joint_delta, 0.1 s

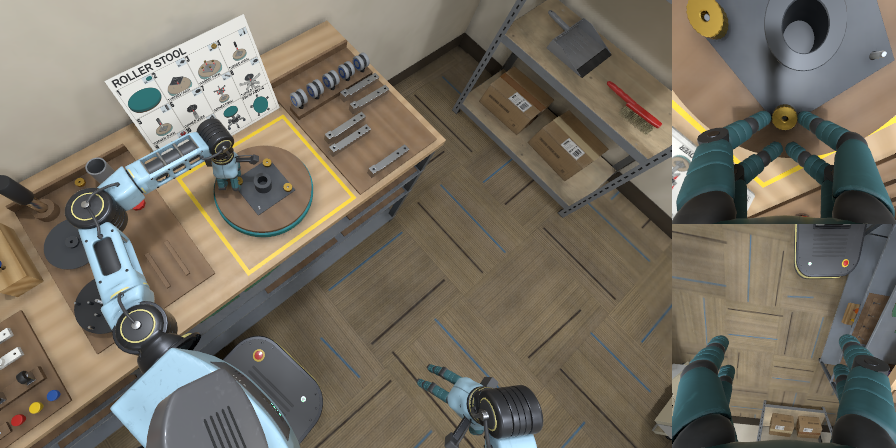R joints 116 71 -83 114 -68 114 138, 376 -303 1048, 0 0 -100, 0 100 0, 112, tips 19 -66 131, 19 66 131, -19 66 131, -19 -66 131. L joints 86 78 -88 89 -90 89 -125, 459 472 848, 0 -1 -100, -70 -71 0, 27, tips 18 22 131, 19 -21 131, -19 -9 128, -19 9 128. Torso joints 593. Base. Camera 220 -29 1861, 32 17 -93, 66 -75 9

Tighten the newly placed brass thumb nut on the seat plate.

L488510513533497500909507t500503499i500497500m500488503r500511503 B500500500
